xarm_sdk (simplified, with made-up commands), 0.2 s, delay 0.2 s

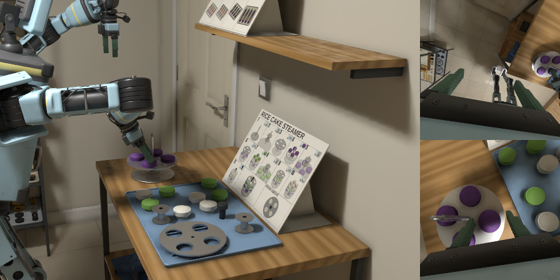R 461 -155 101, 48 -14 -87, -28 -96 0, 69. L 481 310 403, 0 0 -100, 0 -100 0, 110. Base. Camera -163 -1718 725, 46 83 -32, 88 -48 2
right.set_servo_cartesian([460.7, -155.0, 101.1, 179.8, -29.8, -16.2])
right.set_gripper_position(532)
left.set_servo_cartesian([481.1, 310.2, 403.3, 179.9, -0.1, 0.0])
left.set_gripper_position(850)
base.move(0.0, 0.0, 0.0)

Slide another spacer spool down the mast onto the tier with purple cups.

right.set_servo_cartesian([452.6, -223.9, 108.8, 180.0, -29.4, -1.5])
right.set_gripper_position(548)
left.set_servo_cartesian([480.9, 309.5, 403.4, 179.9, -0.1, 0.0])
base.move(0.0, -0.1, 0.0)
